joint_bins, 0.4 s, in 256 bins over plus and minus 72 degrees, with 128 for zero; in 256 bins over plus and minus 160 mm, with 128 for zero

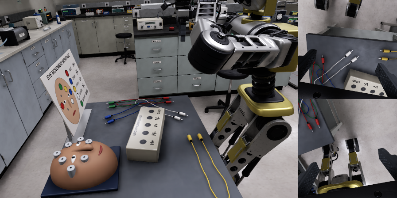R joints 102 37 -63 118 -64 114 -92, 315 -130 277, 0 0 -100, 0 -100 0, 110. L joints 99 37 -66 134 -64 105 -78, 256 113 219, 0 0 -100, 0 100 0, 110. Torso joints 405. Base. Camera 407 880 487, 7 -88 -48, -100 -5 -5

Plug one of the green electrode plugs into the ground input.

128 128 128 128 128 128 128 255 137 129 111 118 115 120 114 92 127 128 128 128
